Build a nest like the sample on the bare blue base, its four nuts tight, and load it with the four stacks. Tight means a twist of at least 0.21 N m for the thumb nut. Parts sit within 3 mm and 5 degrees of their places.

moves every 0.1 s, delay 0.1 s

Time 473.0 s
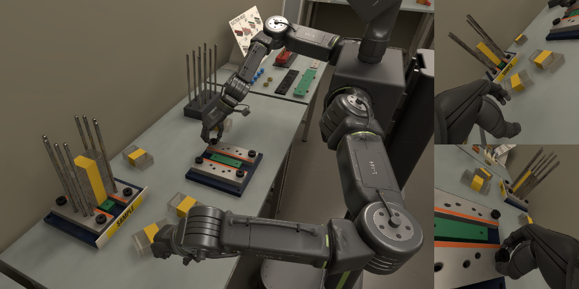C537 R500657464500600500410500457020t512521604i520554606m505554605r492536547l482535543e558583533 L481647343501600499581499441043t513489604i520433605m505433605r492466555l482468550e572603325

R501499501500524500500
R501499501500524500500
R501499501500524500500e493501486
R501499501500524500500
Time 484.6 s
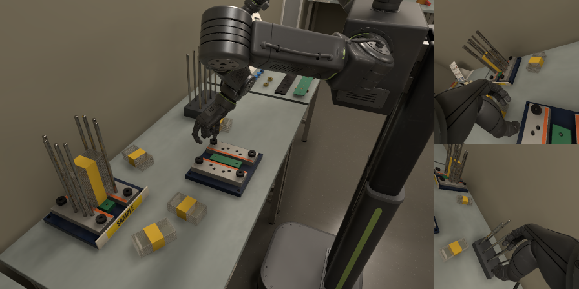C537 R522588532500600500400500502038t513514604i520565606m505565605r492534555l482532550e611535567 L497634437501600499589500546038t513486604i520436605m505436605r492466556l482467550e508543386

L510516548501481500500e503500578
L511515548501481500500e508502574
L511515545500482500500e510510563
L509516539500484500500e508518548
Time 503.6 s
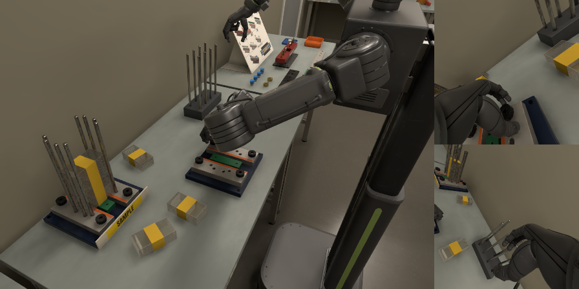C537 R521589532500600500400500502038t513514604i520565606m505565605r492534555l482532550e611534567 L502659465500600501599500484038t512486604i520435605m506435605r491467555l482467550e512592388

L499498497498455500500e487429585
L497497497498446501500e500441586
L497497497498445501500e509461572
L498496499498452500500e511477551
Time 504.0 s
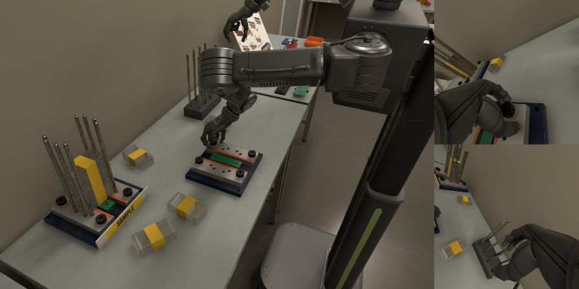C537 R522589532500600500400500502038t513514604i520565606m505565605r492534555l482532550e611534567 L502659464501600501594499534038t512486604i520435605m506435605r491467555l482467550e506570413

L500497499498463500500e510489535
L501497499499478500500e506495519
hold
hold
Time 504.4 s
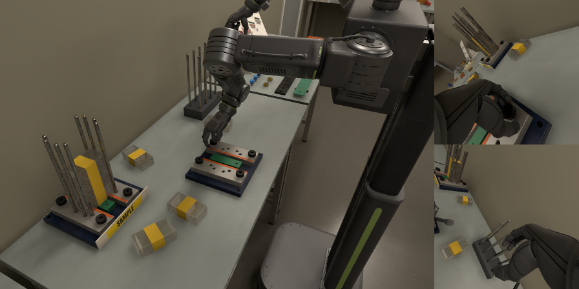C537 R522589532500600500400500502038t513514604i520565606m505565605r492534555l482532550e611534567 L501659464500600500573500569038t512486604i520435605m506435605r491467555l482467550e509563426

L501500499
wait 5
L501499498
hold
L500499498
hold
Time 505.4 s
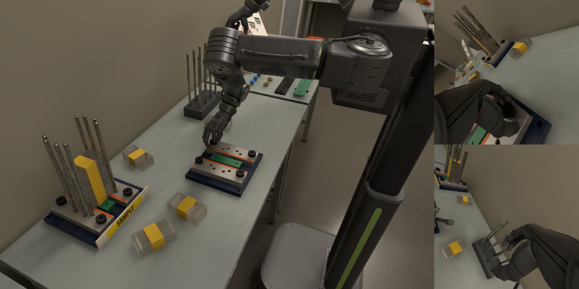C537 R522589532500600500400500502038t513514604i520565606m505565605r492534555l482532550e612535567 L501659464500600500572500569038t512486604i520435605m506435605r491467555l482467550e509563427

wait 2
Lt500497500i499504500m500503500
Lt500495500i499505500m500505500
Li500505500
Lt500496500i500505500m500505500
Lt500497500i500505500m500505500
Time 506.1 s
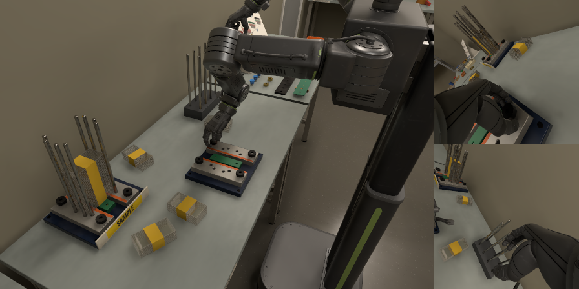C537 R522589532500600500400500502038t513514604i520565606m505565605r492534555l482532550e612535567 L501659464500600500572500569030t512482604i520440605m506439605r491467555l482467550e509563427

Lt500497500i500505500m500505500
Lt500497500i500505500m500505500
Lt500496500i500500499m499500500
Li500503499m499502499
L501500499t501489497i499506498m500506497r500500498l500500498
Lt502483495i499510497m500509496
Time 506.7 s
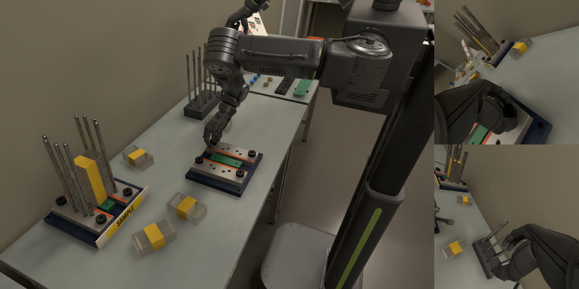C537 R522589532500600500400500502038t513514604i520565606m505565605r492534555l482532550e612535567 L501659464500600500572500569023t512479605i520444605m505443605r491467555l482467550e509563427

Lr500500497
Lt501484495i498510497m500509497l501500498
Lr500500498
Lr500500498l501500498
hold
Lr500500498l500500498
hold
L501499499500502500500t501483495i499509498r500500498l500500498
L501499499500508500500
